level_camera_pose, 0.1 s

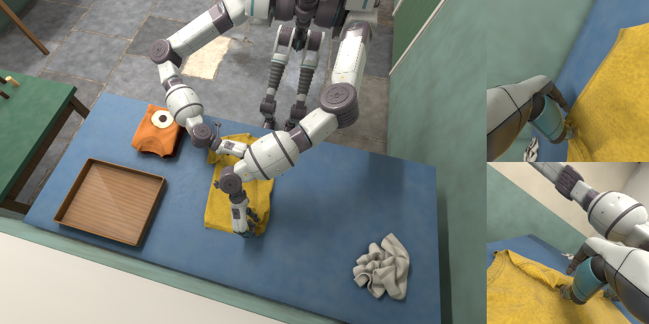R 21 1006 432, 57 77 -27, 70 -63 -33, 16, tips 21 33 153, 23 83 155, 9 54 93. L 24 1020 156, 55 83 -10, 18 1 98, 20, tips 22 -30 153, 23 -85 155, 9 -54 93. Base. Camera 1053, -2 92 40, 100 2 0
R505751358557577473570437467016t500500500i500500500m500500500 L506755289555583490518501598020t500500500i500500500m500500500 B500500500

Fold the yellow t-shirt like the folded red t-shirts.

R500745359551582474574443465018t500499500i500501500 L504750289549587491518500598019
